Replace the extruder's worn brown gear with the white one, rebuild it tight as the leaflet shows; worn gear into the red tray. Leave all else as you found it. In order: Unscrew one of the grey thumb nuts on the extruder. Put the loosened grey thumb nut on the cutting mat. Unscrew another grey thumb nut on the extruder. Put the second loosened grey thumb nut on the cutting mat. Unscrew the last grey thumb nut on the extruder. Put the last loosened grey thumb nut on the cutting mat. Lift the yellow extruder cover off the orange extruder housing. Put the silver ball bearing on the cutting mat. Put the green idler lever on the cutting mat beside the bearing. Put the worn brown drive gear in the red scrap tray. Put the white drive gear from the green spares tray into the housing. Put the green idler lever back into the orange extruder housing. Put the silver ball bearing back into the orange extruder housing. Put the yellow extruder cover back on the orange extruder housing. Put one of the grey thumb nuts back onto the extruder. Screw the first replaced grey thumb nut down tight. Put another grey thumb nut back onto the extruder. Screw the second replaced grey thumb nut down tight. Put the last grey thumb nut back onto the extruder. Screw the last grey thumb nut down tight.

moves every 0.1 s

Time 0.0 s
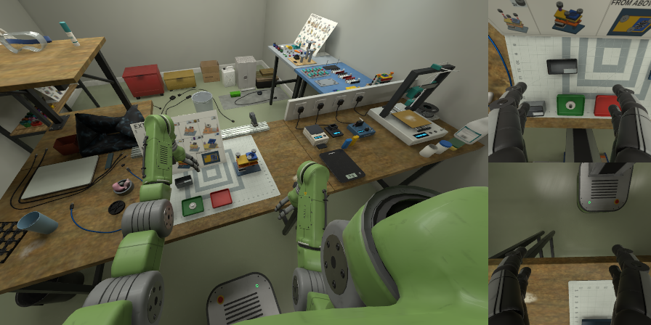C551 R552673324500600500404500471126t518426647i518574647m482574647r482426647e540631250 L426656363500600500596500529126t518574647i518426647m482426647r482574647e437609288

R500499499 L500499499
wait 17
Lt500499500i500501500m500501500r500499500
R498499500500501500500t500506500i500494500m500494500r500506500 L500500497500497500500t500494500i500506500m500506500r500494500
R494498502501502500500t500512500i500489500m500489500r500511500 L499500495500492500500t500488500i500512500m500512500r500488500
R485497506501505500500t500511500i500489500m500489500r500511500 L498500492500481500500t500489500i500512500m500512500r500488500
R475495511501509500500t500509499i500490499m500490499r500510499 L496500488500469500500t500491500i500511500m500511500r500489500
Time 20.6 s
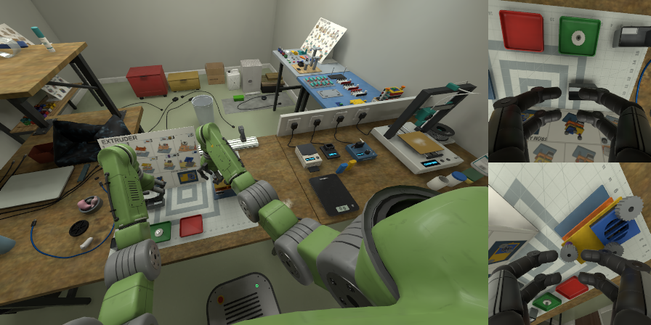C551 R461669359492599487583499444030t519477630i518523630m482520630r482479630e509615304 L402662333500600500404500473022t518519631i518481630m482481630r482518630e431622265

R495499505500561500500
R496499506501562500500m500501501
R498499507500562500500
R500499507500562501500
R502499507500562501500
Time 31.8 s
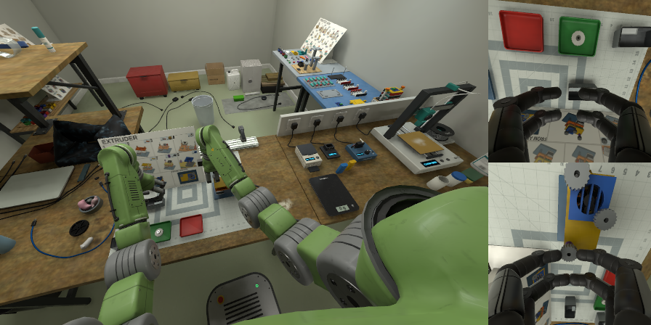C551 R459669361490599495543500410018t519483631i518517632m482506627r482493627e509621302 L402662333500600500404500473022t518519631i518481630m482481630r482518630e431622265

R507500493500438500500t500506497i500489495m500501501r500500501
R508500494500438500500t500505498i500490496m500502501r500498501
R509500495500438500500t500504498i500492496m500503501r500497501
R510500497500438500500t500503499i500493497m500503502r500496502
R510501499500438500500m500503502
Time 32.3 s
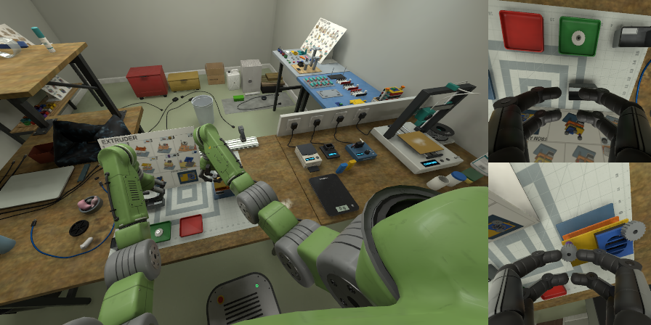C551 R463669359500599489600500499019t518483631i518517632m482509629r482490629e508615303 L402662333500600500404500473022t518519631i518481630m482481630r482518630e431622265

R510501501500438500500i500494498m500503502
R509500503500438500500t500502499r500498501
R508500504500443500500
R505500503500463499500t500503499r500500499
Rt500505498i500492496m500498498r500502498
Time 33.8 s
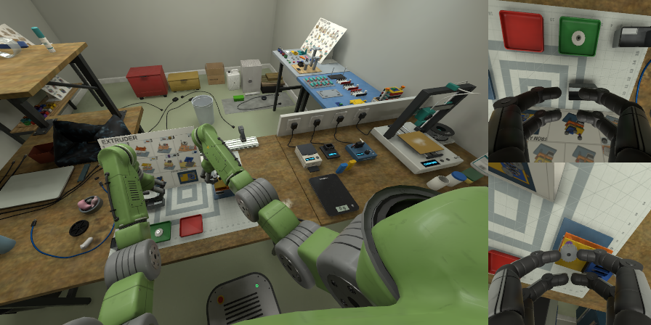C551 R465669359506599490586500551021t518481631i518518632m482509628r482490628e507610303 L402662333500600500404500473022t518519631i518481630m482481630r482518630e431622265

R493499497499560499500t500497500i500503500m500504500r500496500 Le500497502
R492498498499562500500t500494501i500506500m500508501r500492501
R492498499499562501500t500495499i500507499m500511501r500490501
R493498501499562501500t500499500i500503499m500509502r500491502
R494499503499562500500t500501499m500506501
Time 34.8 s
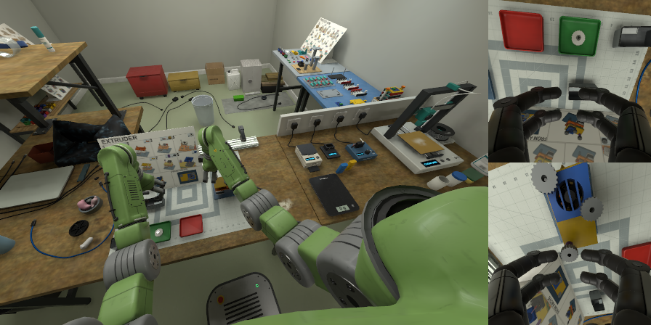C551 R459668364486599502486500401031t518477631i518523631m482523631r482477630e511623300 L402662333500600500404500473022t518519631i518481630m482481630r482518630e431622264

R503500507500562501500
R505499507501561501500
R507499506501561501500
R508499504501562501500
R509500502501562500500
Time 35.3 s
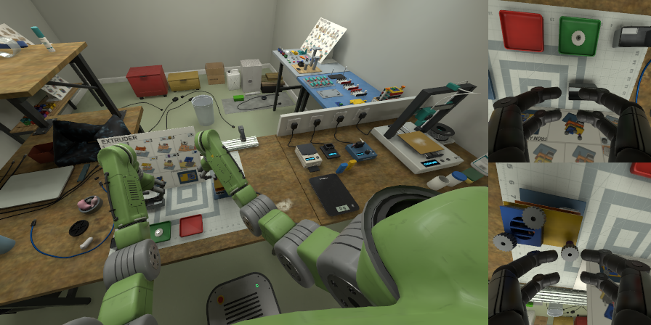C551 R462668368495599516405500469030t518477631i518523631m482523631r482477630e510627298 L402662333500600500404500473022t518519631i518481630m482481630r482518630e431622264

R510500501501562500500
R510501499501562500500
R509500497501562500500
R509501494501561500500
R508501493501561499500
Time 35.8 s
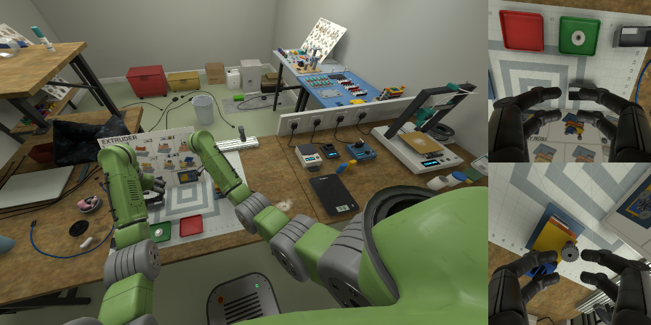C551 R467669366513598513431500572030t518477631i518523631m482523631r482477630e506626299 L402662333500600500404500473022t518519631i518481630m482481630r482518630e431622264

R506501492500562499500
R504501492500558499500
R503501494500536500500
R502499497500513500500
hold
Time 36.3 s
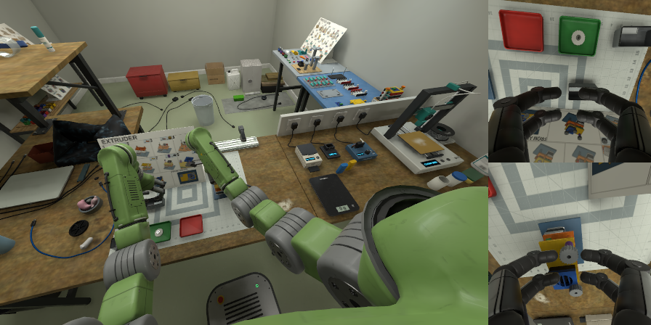C551 R468670364519598502490500600030t518477631i518523631m482523631r482477630e504622303 L402662333500600500404500473022t518519631i518481630m482481630r482518630e431622264

R502499498500500500500
Rt500503500i500497500m500497500r500502500
R501499499t500505500i500495500m500495500r500504500
Rt500505500i500495500m500495500r500504500
R501499499500499500500i500495500m500495500r500504501
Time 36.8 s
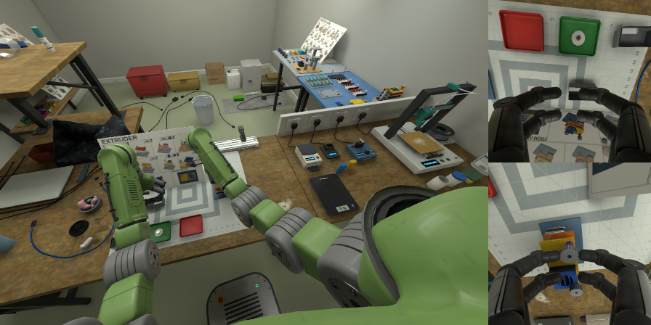C551 R468670364519598502490500600022t518481631i518519631m482518631r482481630e504622303 L402662333500600500404500473022t518519631i518481630m482481630r482518630e431622264

Rt500498500i500499500m500495500r500504501
R501499499501499500500r500505500
R501499499500498500500t500501498i500495497m500497498r500503498
R501499500500493500500t500505498i500491496m500495497r500505497
R501499501500486500500t500507497i500489495m500493496r500507496
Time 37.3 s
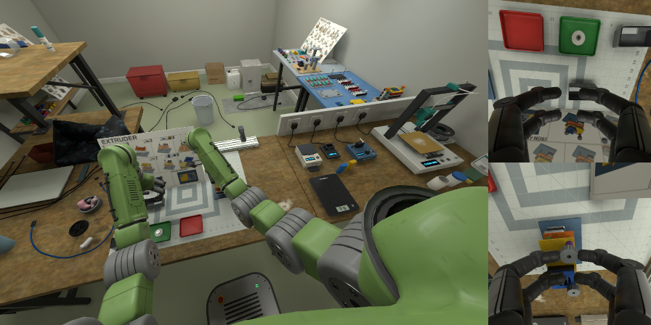C551 R468670364519598503483500598020t518481630i518517630m482512628r482487629e504622302 L402662333500600500404500473022t518519631i518481630m482481630r482518630e431622264

R500499503500469501500t500503499i500493497m500497499r500502499
R498499504500452501500t500505498i500492497m500498499r500502499
R497499505500443500500i500491497m500499500r500501500
R496499504501441500500t500506498i500490496m500498499r500503499
R494499503501441500500i500488495m500497499
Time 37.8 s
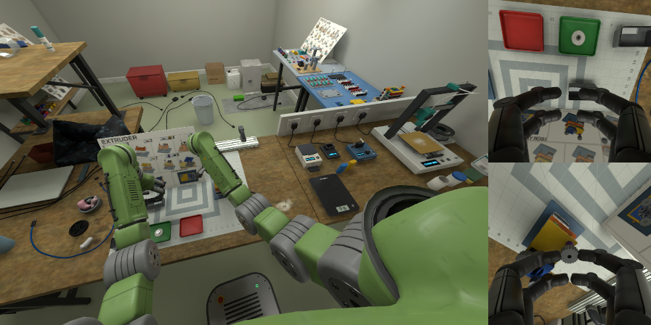C551 R465670367509598517412500548020t518483630i518518631m482508627r482491627e507626298 L402662333500600500404500473022t518519631i518481630m482481630r482518630e431622264

R493499501500441500500t500506497i500487494m500497499r500503499
R493499499500441500500r500502499
R493499498500441500500i500488494
R494499496500441500500t500505497i500489495m500501500r500499500
R495499494500441501500i500490495
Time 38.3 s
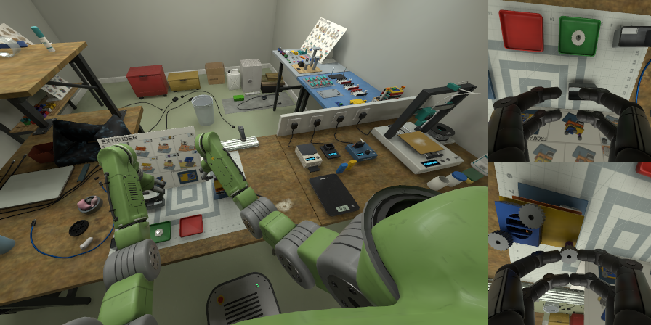C551 R460670367490598516416500446019t518482630i518517631m482507627r482492627e511628297 L402662333500600500404500473022t518519631i518481630m482481630r482518630e431622264

R496499493500442501500t500504498i500491496m500502501r500498501
R497499492500441500500
R499499491500441500500
R501499491500442500500t500505498
R503499491500442500500
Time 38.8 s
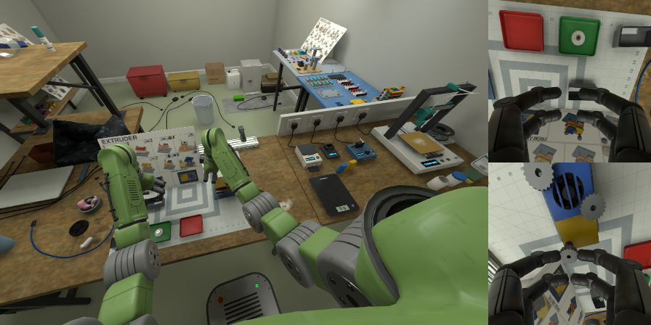C551 R458670363481598499506500400020t518482630i518517631m482508627r482491628e512625300 L402662333500600500404500473022t518519631i518481630m482481630r482518630e431622264

R504499491499441500500i500490495m500499499r500501499
R506499492499441500500t500506497
R507499493500441500500
R508499495500442500500i500489495m500499500r500501500
R509498496500442500500m500499500r500501500
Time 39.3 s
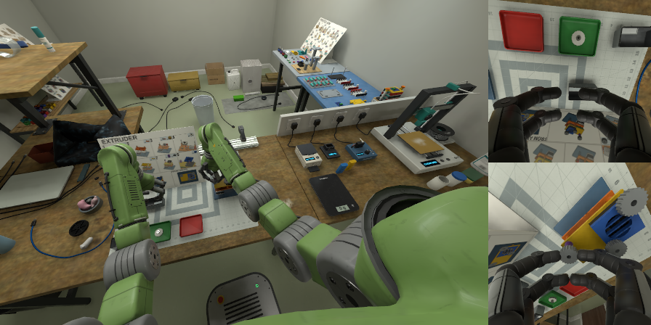C551 R461670359492598483590500457019t518482630i518517631m482507627r482492627e509617305 L402662333500600500404500473022t518519631i518481630m482481630r482518630e431622265

R510498497500441500500
R510498499500441500500
R510498501500441500500
R509498502500443500500i500491495m500501500r500499500
R507498502500453500500t500505498i500492496m500501501
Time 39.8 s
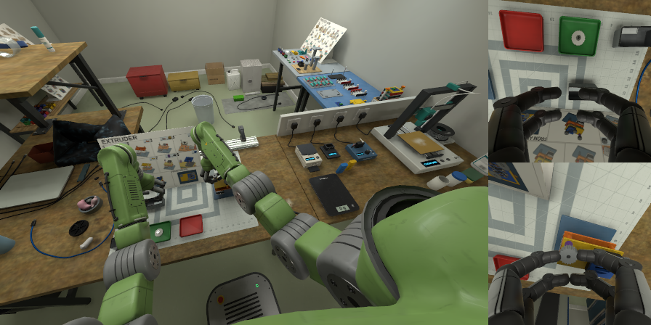C551 R466669359511598484583500557019t518482631i518517631m482507627r482492627e505607306 L402662333500600500404500473022t518519631i518481630m482481630r482518630e431622264

R505497502500466500500r500499501
R504496501500479500500
R503495500500489500500t500505497
R502495499500495500500
R501495498
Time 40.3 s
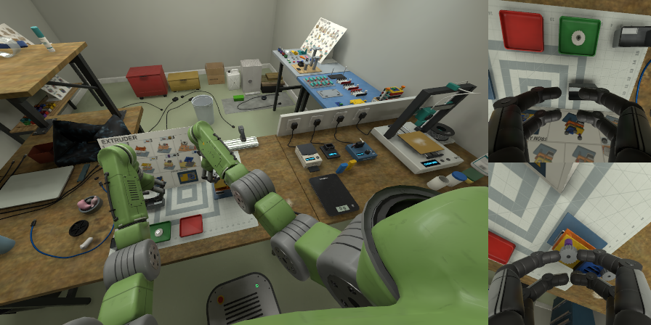C551 R467667360515598488563500578019t518482631i518517631m482508628r482491628e504604306 L402662333500600500404500473022t518519631i518481630m482481630r482518630e431622264

hold
hold
hold
R501494499t501507497i500489495m500498499r500502499
R501488499t501507496m500497498r500503498
R501483499501502500500
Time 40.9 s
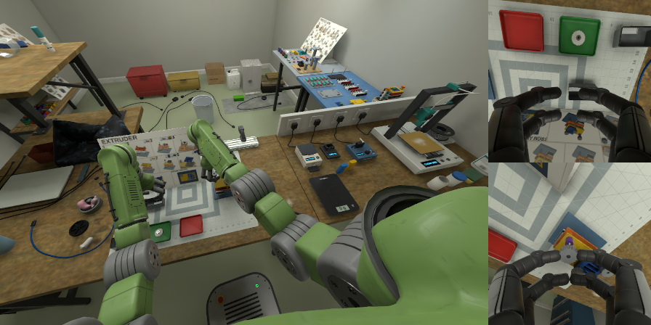C551 R467665360515598488563500577019t519482630i518516631m482507627r482492627e504602305 L402662333500600500404500473022t518519631i518481630m482481630r482518630e431622264

R502483496500506500500
R503488492500515500500
R504494487500527500500
R504499482499540500500
R505500479499549500500
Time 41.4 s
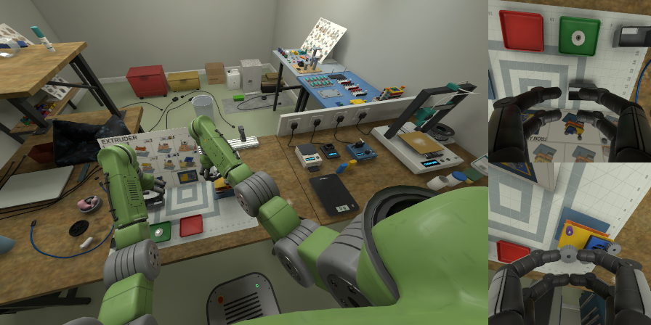C551 R467660355509598484588500548019t519482630i518516631m482506626r482492626e507604303 L402662333500600500404500473022t518519631i518481630m482481630r482518630e431622264

R505500479499554500500
R504499479500557500500
R504499480499557500500
R504500482499557500500
R504500484499557500500
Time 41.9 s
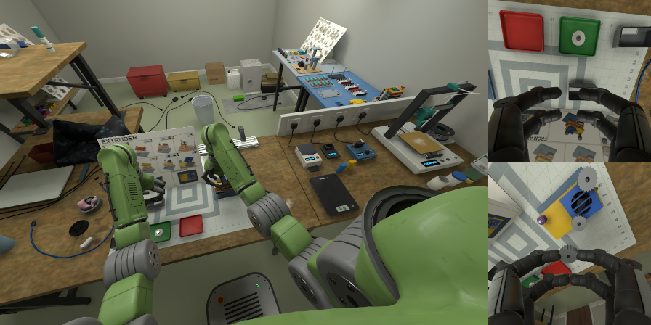C551 R468660345490598484587501451019t519482630i518516631m482506626r482492626e516618293 L402662333500600500404500473022t518519631i518481630m482481630r482518630e431622265

R505500485499557500500
R506499487499557500500
R507500488499557500500
R509500488499557500500
R510499488499557500500
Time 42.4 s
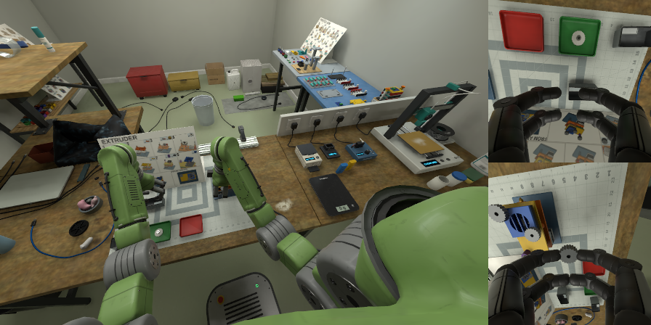C551 R471660339481598500502500400019t519482630i518516631m482506626r482492626e523634282 L402662333500600500404500473022t518519631i518481630m482481630r482518630e431622265

R512499488499557500500
R513499488500556500500
R514500488500553499500
R514501489499547499500
R511504491499536500500
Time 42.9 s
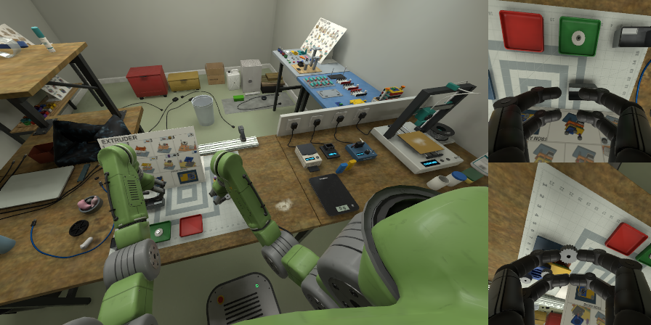C551 R478660334489598516418500442019t519482630i518516631m482506626r482492626e527640273 L402662333500600500404500473022t518519631i518481630m482481630r482518630e431622265

R507511494500523500500
R504524496500512500500
R502538498
R501548499
R500552499
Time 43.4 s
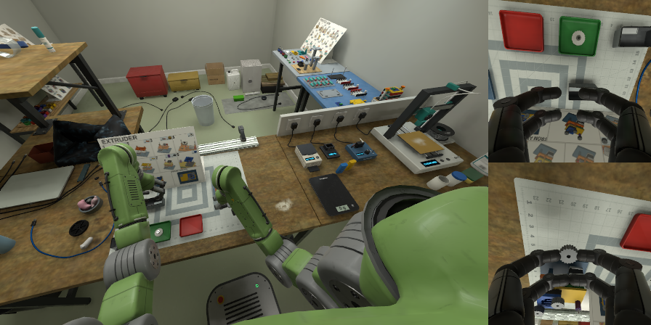C551 R480675332493598517407500462019t519482630i518516631m482506626r482492626e530647268 L402662333500600500404500473022t518519631i518481630m482481630r482518630e431622265

R500546499
R501536499t499507497i501489495
R501523499i501489495
R501514499i501489495
R501509499i501489495
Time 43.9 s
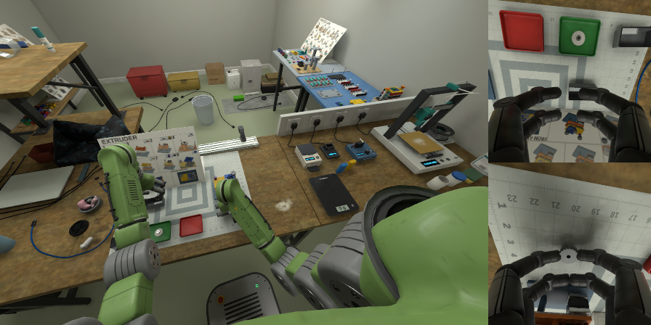C551 R480692332493598517408500462019t518482630i518516631m482506626r482492626e533649264 L402662333500600500404500473022t518519631i518481630m482481630r482518630e431622265

R501507499i501489495
R501504499i501489495
Ri501489495
Ri501489495
Re499494501
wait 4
R500500500
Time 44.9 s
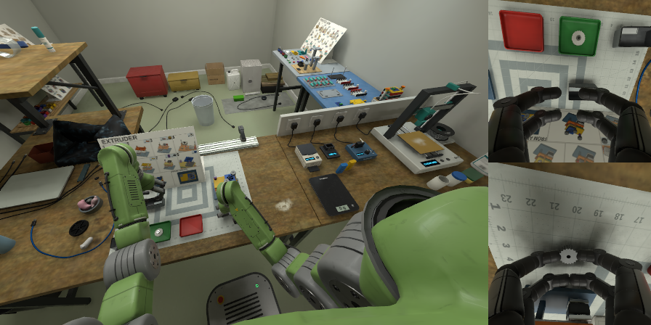C551 R480694332493598518408500462019t518482630i518516631m482506626r482492626e534650264 L402662333500600500404500473022t518519631i518481630m482481630r482518630e431622265

hold
hold
Re499494501
Re499494501
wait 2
Rt500505497i501492496m500499500r500501500
Rt500502499i500497499m500499500
Rt500499500i500501500m500501500r500499500
Rt500499500i500501500
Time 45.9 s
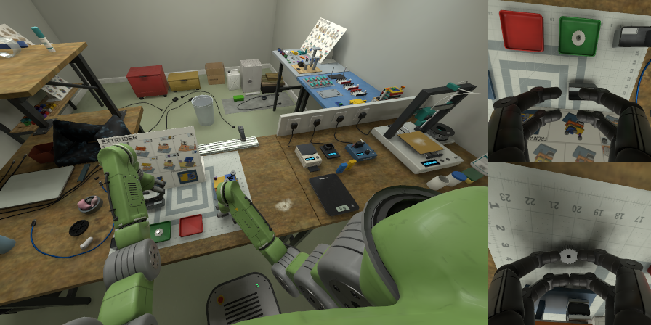C551 R480695332493598518408500462021t518481630i518518631m482507627r482492627e534650264 L402662333500600500404500473022t518519631i518481630m482481630r482518630e431622265

Rt500498500i500501500m500502500r500498500
Rt500498500i500502500m500503500r500497500
Rt500495500i500505499m500508501r500492501
Ri500506499m500512502r500489502
Rt500498500i500503500m500512503r500490503
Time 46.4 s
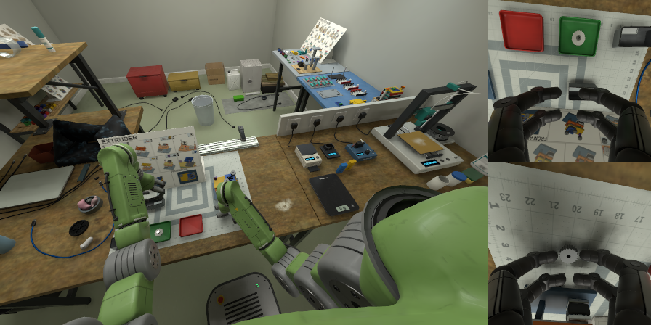C551 R480695332493598518408500462030t518476631i518522631m482514627r482485628e534650264 L402662333500600500404500473022t518519631i518481630m482481630r482518630e431622265

Rt500501500i500501500r500493503
Rm500505502r500496502
R500499500t500502500i500499500m500501501r500499501
R500496500
R501491499
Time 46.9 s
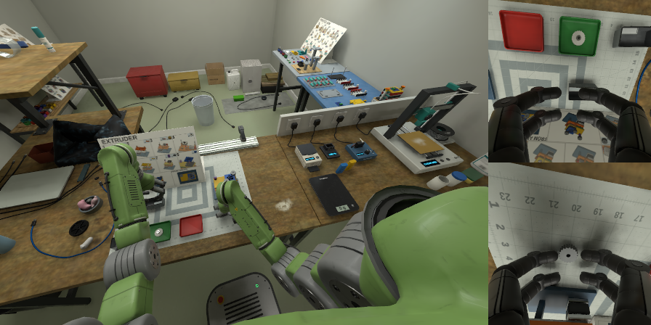C551 R480694333493598518408500462030t518478631i518523631m482522630r482478630e534650264 L402662333500600500404500473022t518519631i518481630m482481630r482518630e431622265

R501478499i500499500
R501465499
R500451499
R500444499r500499500
R500446500
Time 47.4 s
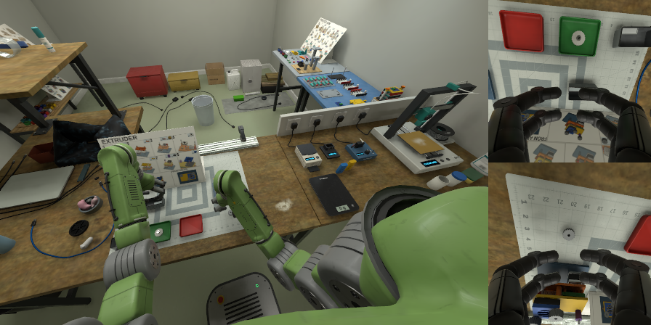C551 R480674332492598518408500462028t518478631i518522631m482522630r482478630e530647268 L402662333500600500404500473022t518519631i518481630m482481630r482518630e431622265

R500455502499502499500
R500470507499509499500
R500484514499517500500
R501496524499531500500
R501501534498543500500
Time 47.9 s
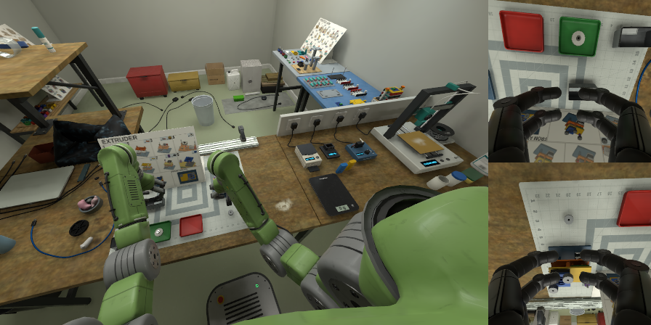C551 R480661339497598518401500486028t518478631i518522631m482522630r482478631e524639276 L402662333500600500404500473022t518519631i518481630m482481630r482518630e430622265

R501503540498550500500
R501503540498552501500
R500502534499547501500
R501501526500539501500
R501500516500525501500
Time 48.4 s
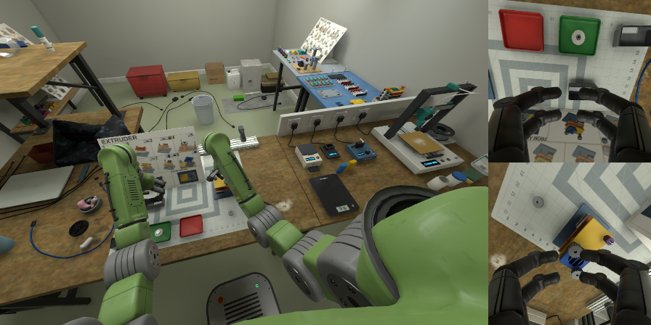C551 R480663357510599510424501565028t518478631i518522631m482522630r482478631e515632292 L402662333500600500404500473022t518519631i518481630m482481630r482518630e431622264

R502500507501513501500
R501499501
hold
R500499499500500500500
R501499499
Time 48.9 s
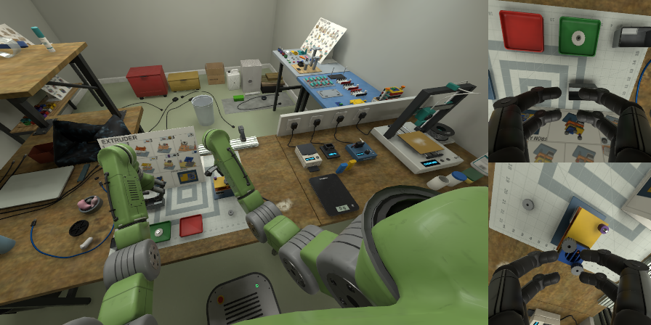C551 R480663359510599510432500574028t518478631i518522631m482522630r482478631e514631295 L402662333500600500404500473022t518519631i518481630m482481630r482518630e431622265

hold
hold
hold
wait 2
R501499498
hold
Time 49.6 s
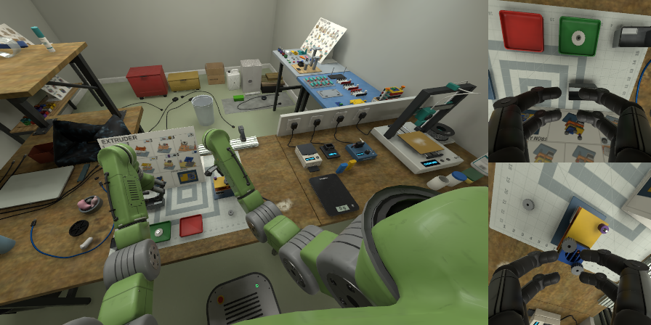C551 R480663359511599509432500574028t518478631i518522631m482522630r482478631e514631294 L402662333500600500404500473022t518519631i518481630m482481630r482518630e431622265

hold
hold
R502499499500503500500
R502499498500508500500
R502500496500519500500
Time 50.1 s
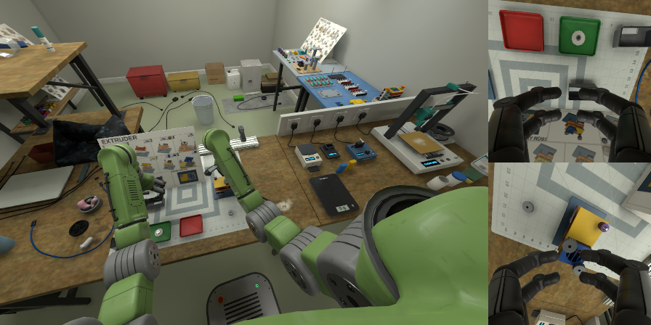C551 R481663359511599508439500579028t518478631i518522631m482522630r482478631e515630294 L402662333500600500404500473022t518519631i518481630m482481630r482518630e431622265

R503501495500530500500
R503502494500541500500
R503502493500548501500
R502502492501546500500
R501502493501539500500
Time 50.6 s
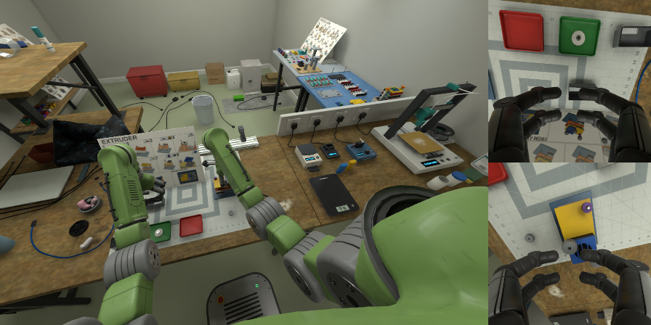C551 R482665356514599499509500600028t518478631i518522631m482522630r482478631e515625295 L402662333500600500404500473022t518519631i518481630m482481630r482518630e431622264

R500504495500526500500
R501507497500515500500
R501509498
R501509499
R501506499500500501500
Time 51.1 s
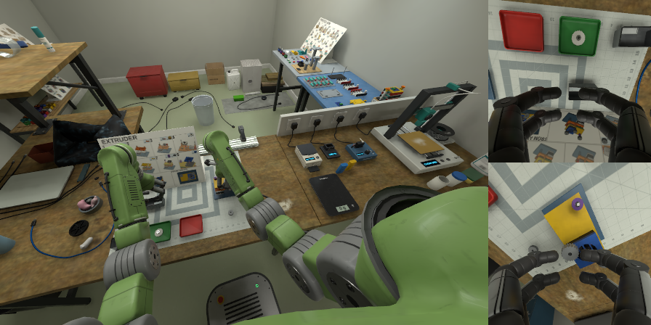C551 R481669355514599496528500596028t518478631i518522631m482522630r482478631e515626295 L402662333500600500404500473022t518519631i518481630m482481630r482518630e431622264

hold
hold
R501499499
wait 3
Rt500505500i500495500m500496500r500505500
R501499499500499500500
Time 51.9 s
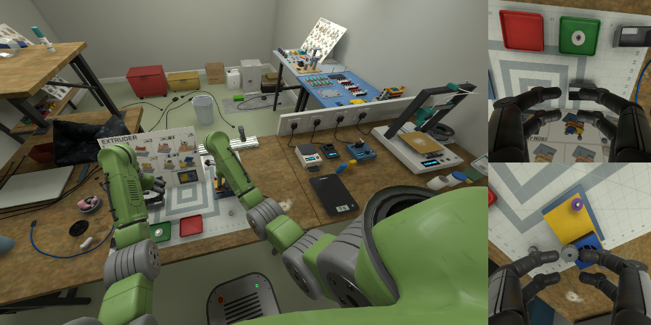C551 R481669355513599496529500596024t518480631i518520631m482520630r482480631e515627295 L402662333500600500404500473022t518519631i518481630m482481630r482518630e431622264

Ri500495500m500496500r500505500
Rt500503500i500495500m500496500r500505500
R501500500500499500500t500499499i500498499m500499500r500501499
R501500500500498500500t500501498i500494497m500496498r500504498
R501500500500494500500t501504497i500491495m500493496r500507496
